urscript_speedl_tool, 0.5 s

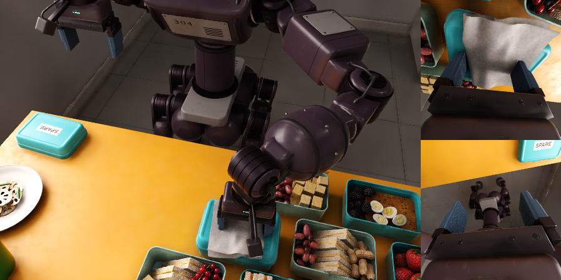R -245 422 666, 0 100 0, -97 0 26, 94. L 70 659 379, -2 100 1, -99 -2 17, 82. Camera 754, 0 73 68, 100 0 0

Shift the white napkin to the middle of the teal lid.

speedl(in_tool([0.000, 0.000, 0.000, 0.00, 0.00, 0.00]), a=5) # right
rq_move(0) # right
speedl(in_tool([0.000, -0.003, -0.019, 0.00, 0.00, 0.00]), a=5) # left
rq_move(32) # left
